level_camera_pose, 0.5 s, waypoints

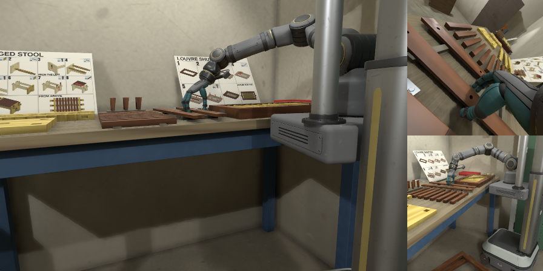R -29 71 1010, 0 100 0, -92 0 -40, 50, tips 13 8 105, 18 71 105, 4 70 106. Base. Camera 893, 0 17 99, 100 2 0
R493518503500600500408500460050t500500500i500500500m500500500 B500500500

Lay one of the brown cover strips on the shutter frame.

R493518503500600500408500460036t500507500i500492500m500492500
